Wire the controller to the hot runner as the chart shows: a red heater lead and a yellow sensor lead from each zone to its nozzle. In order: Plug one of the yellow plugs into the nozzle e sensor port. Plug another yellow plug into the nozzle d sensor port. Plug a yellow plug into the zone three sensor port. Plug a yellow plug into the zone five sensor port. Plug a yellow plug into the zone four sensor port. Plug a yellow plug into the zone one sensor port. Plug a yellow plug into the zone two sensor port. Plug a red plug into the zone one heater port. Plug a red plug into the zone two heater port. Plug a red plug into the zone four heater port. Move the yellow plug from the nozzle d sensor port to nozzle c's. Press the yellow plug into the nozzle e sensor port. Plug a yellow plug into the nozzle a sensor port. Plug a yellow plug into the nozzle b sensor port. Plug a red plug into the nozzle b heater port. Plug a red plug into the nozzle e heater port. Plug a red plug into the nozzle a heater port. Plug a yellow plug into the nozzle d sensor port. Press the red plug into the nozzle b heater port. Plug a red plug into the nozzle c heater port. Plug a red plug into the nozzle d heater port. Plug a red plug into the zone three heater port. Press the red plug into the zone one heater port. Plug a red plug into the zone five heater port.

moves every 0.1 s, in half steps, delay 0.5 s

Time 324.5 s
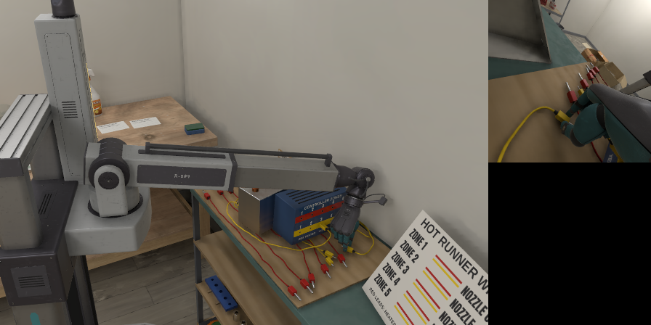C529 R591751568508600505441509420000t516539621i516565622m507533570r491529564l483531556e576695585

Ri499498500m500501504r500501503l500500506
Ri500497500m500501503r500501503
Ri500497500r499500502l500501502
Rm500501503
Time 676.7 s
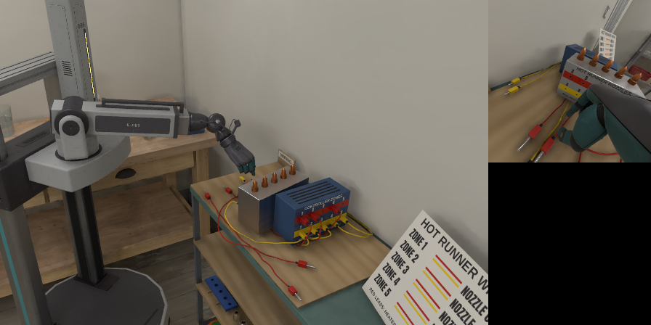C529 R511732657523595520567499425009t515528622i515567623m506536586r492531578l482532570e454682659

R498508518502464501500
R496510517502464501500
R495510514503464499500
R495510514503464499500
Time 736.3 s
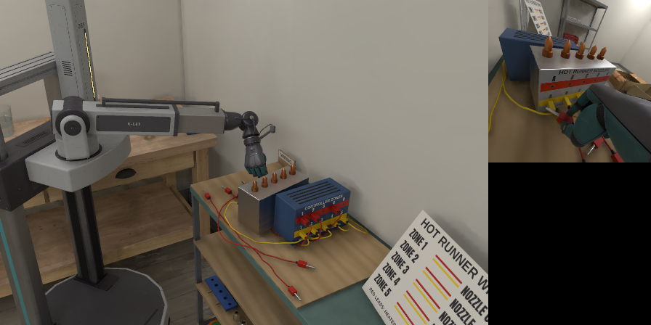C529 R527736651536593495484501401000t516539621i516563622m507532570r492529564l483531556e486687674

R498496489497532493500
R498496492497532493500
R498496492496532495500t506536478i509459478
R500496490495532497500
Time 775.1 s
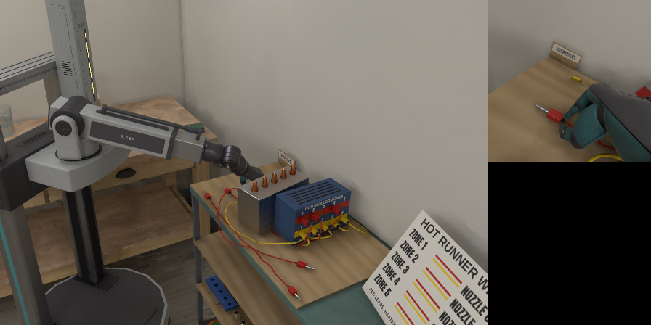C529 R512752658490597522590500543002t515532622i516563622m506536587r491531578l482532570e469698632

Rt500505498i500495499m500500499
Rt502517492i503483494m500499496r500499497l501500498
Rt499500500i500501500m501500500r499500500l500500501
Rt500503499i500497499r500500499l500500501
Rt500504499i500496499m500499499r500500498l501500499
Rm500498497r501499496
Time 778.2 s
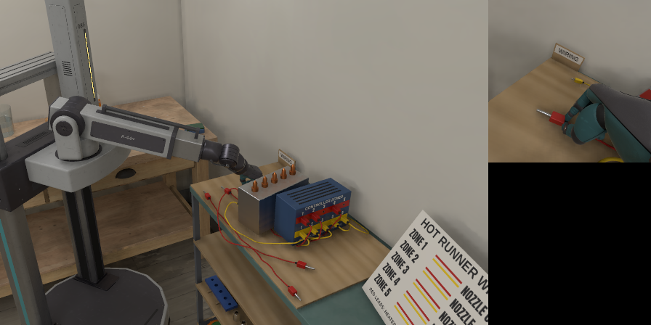C529 R511751660490597521591500542000t513539622i517555621m506535583r492531576l482532568e468697635

R492504516
R490506518
R489506519
R488504521
R500500500500500500500
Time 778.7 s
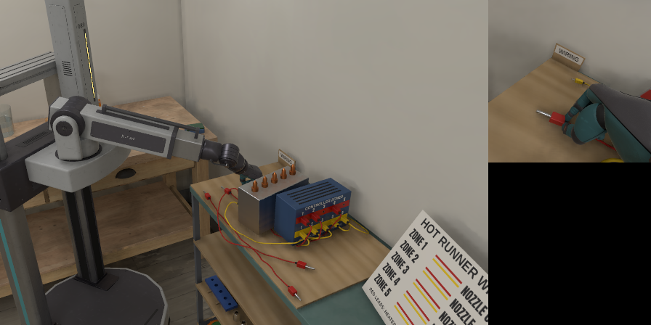C529 R511751661490597521591500542000t512539622i517555621m506535583r491531576l482532569e467697635

R499502497
hold
hold
hold
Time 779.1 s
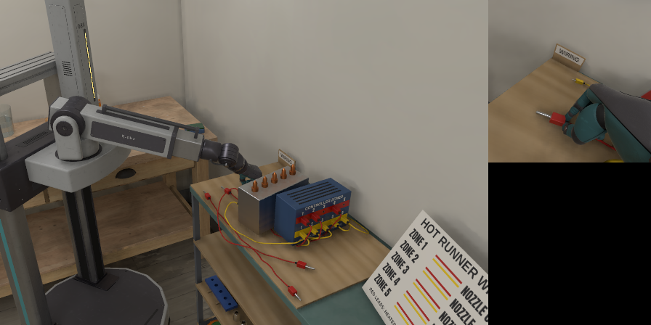C529 R510751661491597521591500542000t511539622i517556621m506535583r491531576l482532569e467697636

hold
R500504510502504504500
R508504513503508502500
R512504515502510501500
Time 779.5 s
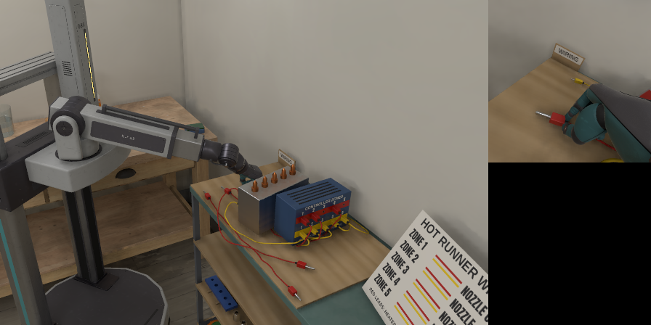C529 R511751661491597521591500542000t512539622i517556621m506536583r491531576l482532569e467697636

R512504515500512500500
R512502515500514500500
R510502514502512501500
R513502513502512501500
R513502513500512500500
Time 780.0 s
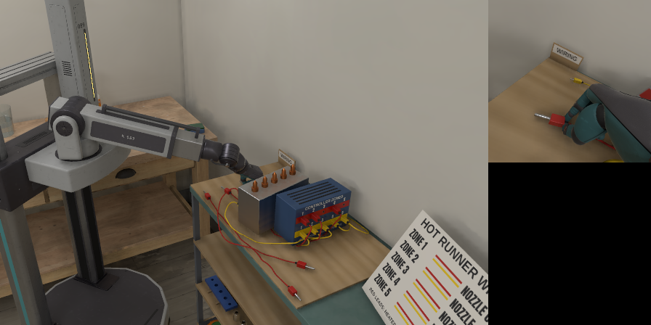C529 R511751661490597522592500540000t511539622i517555621m506535584r491531576l482532569e468698636

R513502513501514498500
R513502513501514498500
R514502512502512501500
R512502511502510501500
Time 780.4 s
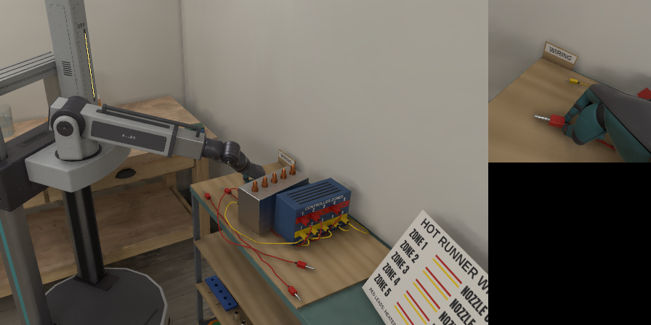C529 R514751662492597522595500531000t511538622i517554621m506535584r491531576l482532569e469698639

R507502512500508500500
hold
hold
hold
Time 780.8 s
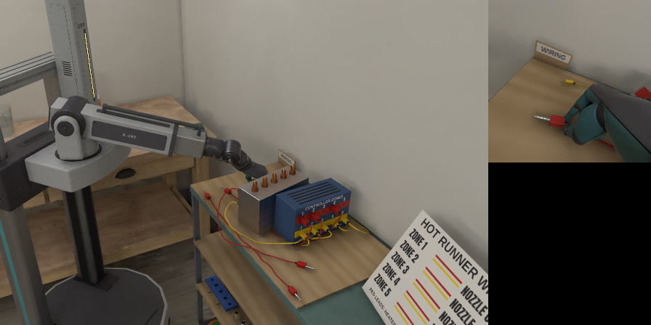C529 R517751663495597523598500522000t511538622i517554621m506536584r491531576l482532569e470698642

hold
R500502507
R501502503
R502502501
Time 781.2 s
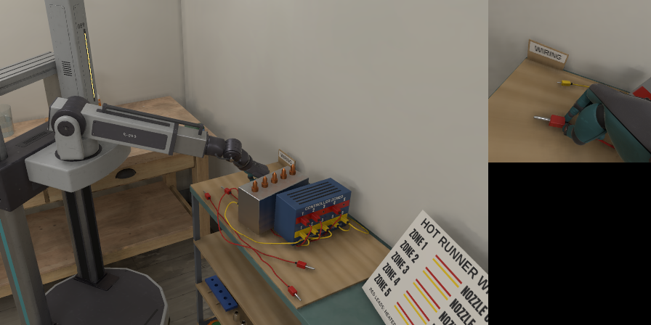C529 R520751664496597523599500516000t510538622i517554621m506536584r491531576l482532569e470698643

R504502498
R503500495
Rt503500500i499503501m501500501r500500501l501500501
Rt503493500i499509502m501501502l501501502
Rt502489499i498513502r500500501
Rt503489499i499512501r500500501
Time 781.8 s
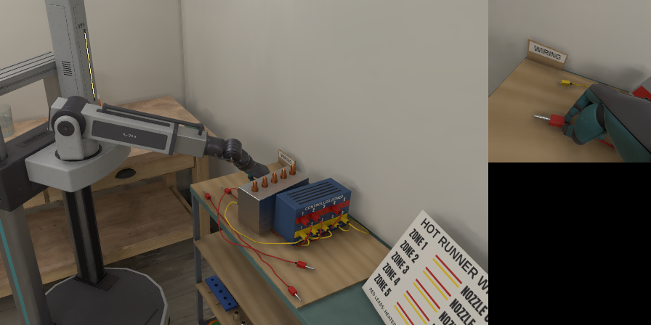C529 R520751664496597523599500516000t511538622i517554621m506536584r491531576l482532569e471698643

Rt502492499
Rt501497500i500502500l500500501
hold
Rl501500501
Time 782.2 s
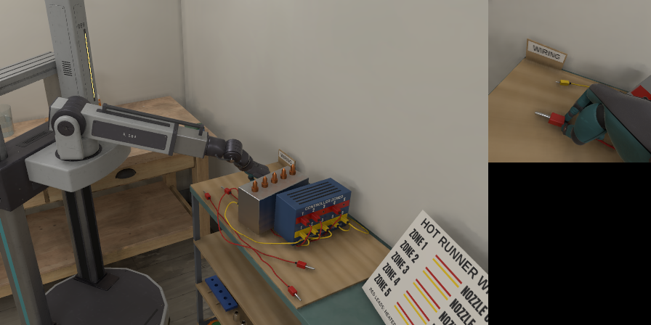C529 R520751663496597523599500516000t512538623i517556621m506536584r491531577l482532569e471698642

Rt500501500
Rl501501501
hold
hold
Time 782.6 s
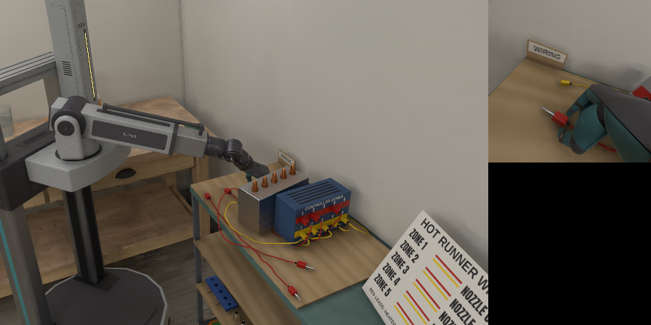C529 R520752663496597523599500515012t515526622i515569623m507537586r491531579l482532570e471698642

hold
hold
R501500496
hold
Rl501500501
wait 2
R501500503502502501500
R500500507502504501500
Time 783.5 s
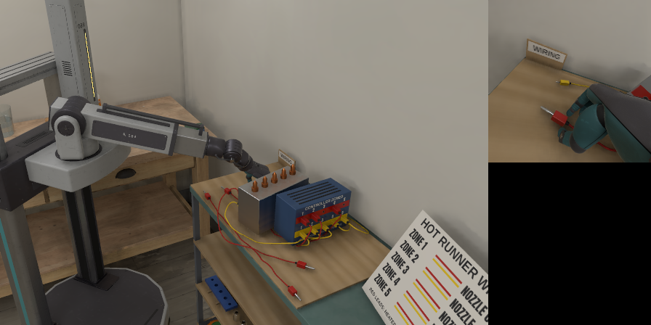C529 R520752663496597523599500515011t515527622i515569623m507537586r491531579l482533571e471698642

R499500512501506498500
R498500511501506498500
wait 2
R501500498l500500499
hold
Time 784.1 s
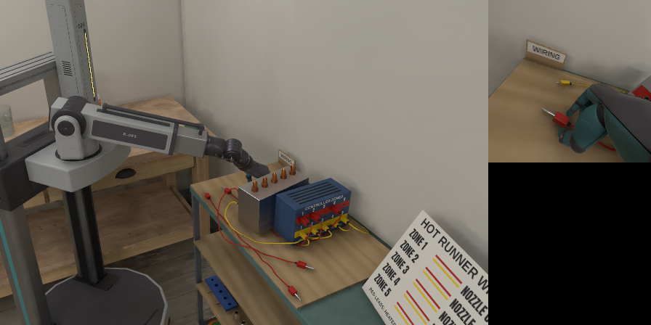C529 R520752664496597524599500513011t515527622i515569623m507537586r491531579l482532571e471698643

Rt500501500
Rt500505500i500497500l500500501
Rl500500501
Rt500504500i500497500
Rt499504500i500496499
Rt500504500i501495499
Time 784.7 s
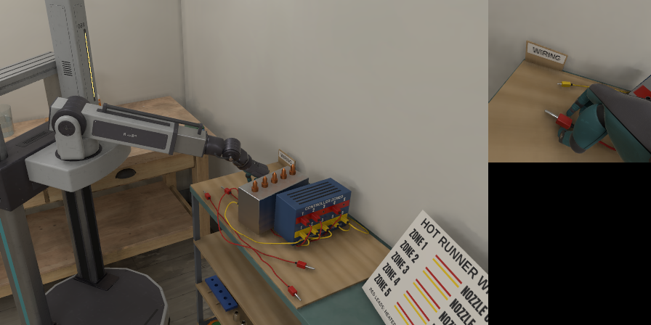C529 R520752666497597524599500511011t515527622i515569623m507537586r491531579l482532570e470698645

Rt500504500i501498500
Rt500501500i500502500
Rt501515494i501490497m500499499r500500497l501500499
Rt504531484i505470489m500498496r500499496l502499496
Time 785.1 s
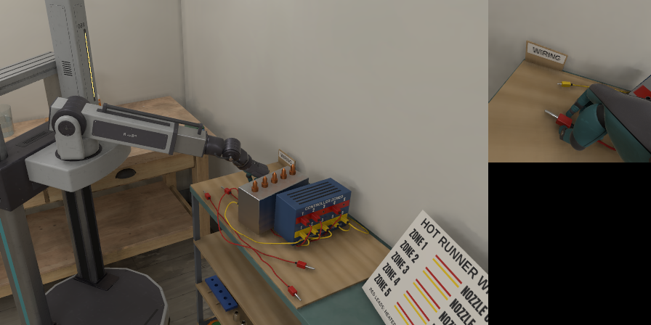C529 R520752666497597524599500511005t515531622i515565623m507537586r491531579l481532571e470698645

Rt507541474i509458479r500499496
Rm500498496r500499496l502499496
Rm500498496r500499496l502500496
Rt507539475i509458478m500498496r500499496l501499496
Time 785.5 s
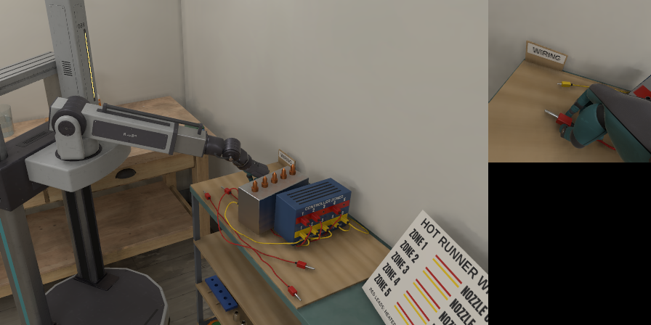C529 R520752666497597524599500511001t515534622i516564623m507537586r491531579l481532571e470698645

Rt507540474i509457477m500499496r500499496l501499496
Rm500499496r500499496l501499496
Rm500499496r500499496
Rm500499496r500499496
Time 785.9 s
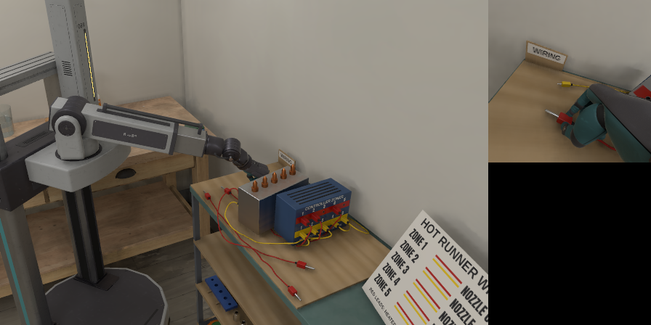C529 R520752666497597524599500511000t515539621i516563622m507534582r491530575l483531566e470698645

Rm500499496r500499496l500501499
R502500497500502500500m500499496r500500496l500501499
R503498495502508501500
R506494494502512501500m500500497r500500497l500501499
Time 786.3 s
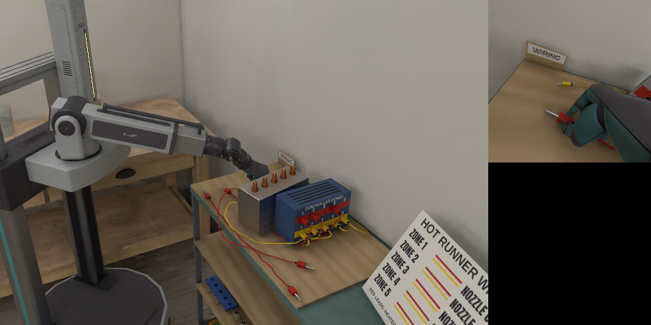C529 R520752666498597524599500511000t515539621i516563622m507533578r492529570l484530560e470698645

R507494493500516500500
R508494491500518500500
R507492493500518500500m500500498r500501497
R507492493500518500500
R509494494500520500500
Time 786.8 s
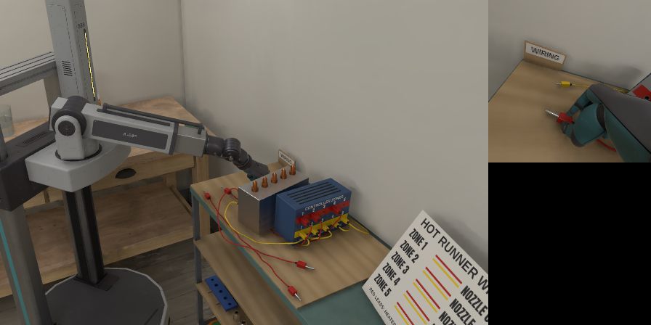C529 R520751665498597525600500509000t515539621i516563622m507532573r492528567l483530558e470698645

R510496492501520498500
R510496492503520499500
R509496494502520501500
R509498494500520500500
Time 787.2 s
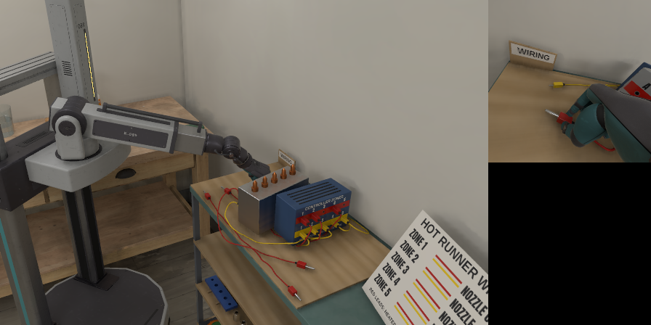C529 R522750664501597525600500496000t515539621i516563622m507532571r492528565l483531556e469697647

R511498495501522498500
R511498495501522498500
R509498494503522499500
R509498494503524499500
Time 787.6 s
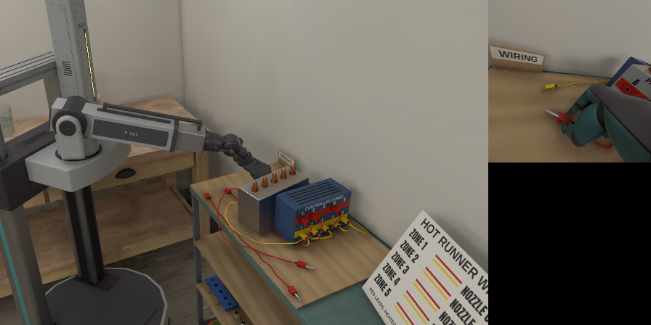C529 R524749663505596526598500480000t515539621i516563622m507532570r492529564l483531556e469696649

R511496495503524499500
R511496495500526500500
R509496494500528500500
R509496494501530498500
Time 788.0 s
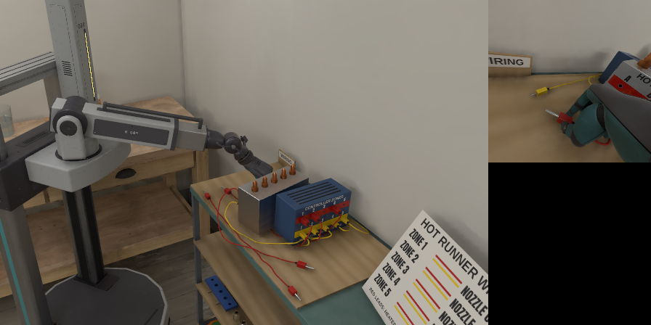C529 R526749663509596526594500467000t515539621i516563622m507532570r492529564l483531556e470696653

R508494496502532497500
R508494496502534497500
R507494493503536499500
R506492494503536499500
